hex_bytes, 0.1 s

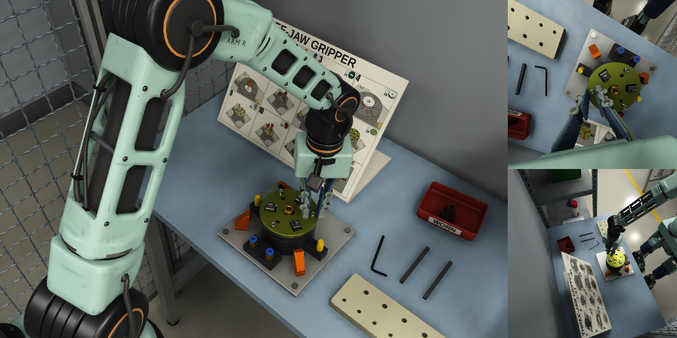R 123 760 586, 0 100 -1, -100 0 1, 16. Base. Camera 867, 0 74 67, 100 -1 0

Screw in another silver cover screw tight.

8057FF800806805546E1A800800800
